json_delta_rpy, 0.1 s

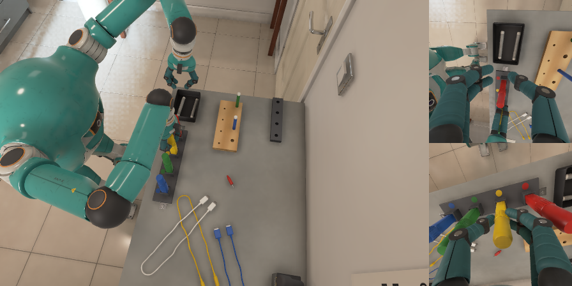R 434 -19 115, 0 0 -100, 19 98 0, 16, tips 0 -16 145, 12 16 146, -12 17 146. L 435 174 195, -13 0 -99, 99 0 -13, 25, tips 0 22 145, 12 -20 146, -12 -21 146. Base. Camera 639 -433 948, -6 46 -89, 99 15 2

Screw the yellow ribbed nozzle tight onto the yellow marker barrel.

{"right": {"position": {"x": -0.7, "y": 0.6, "z": 0.1}, "rotation": {"roll": -0.3, "pitch": 0.3, "yaw": -11.5}, "grip": 0.00, "thumb": {"thumb_x": 0.0, "thumb_y": -1.1, "thumb_z": 0.1}, "index": {"index_x": 0.0, "index_y": 1.0, "index_z": 0.0}, "middle": {"middle_x": 0.0, "middle_y": 1.0, "middle_z": 0.1}}, "left": {"grip": 0.19}}
